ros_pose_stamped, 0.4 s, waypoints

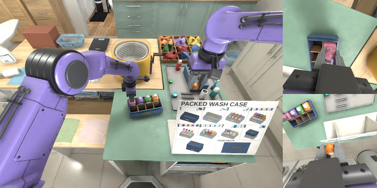R 447 -202 350, 0 0 -100, -1 -100 0, 26. L 566 56 106, 0 0 -100, 99 10 0, 26. Base. Head 0 52. Camera 125 0 705, 62 0 -79, 0 -100 0
right_pose: {position: {x: 0.4472, y: -0.2020, z: 0.3502}, orientation: {x: 1.000, y: -0.004, z: -0.001, w: 0.001}}
right_gripper: {position: 0.0263}
left_pose: {position: {x: 0.5664, y: 0.0560, z: 0.1064}, orientation: {x: 0.670, y: 0.743, z: 0.002, w: 0.001}}
left_gripper: {position: 0.0262}
base: {forward: 0.0000, left: 0.0000, turn_left: 0.000}
head: {pan: 0.000, tilt: 0.907}

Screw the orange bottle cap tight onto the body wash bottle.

right_pose: {position: {x: 0.4472, y: -0.2019, z: 0.3502}, orientation: {x: 1.000, y: -0.003, z: -0.001, w: 0.001}}
right_gripper: {position: 0.0003}
left_pose: {position: {x: 0.5662, y: 0.0554, z: 0.0999}, orientation: {x: 0.670, y: 0.743, z: 0.002, w: 0.001}}
left_gripper: {position: 0.0002}
head: {pan: 0.002, tilt: 0.908}
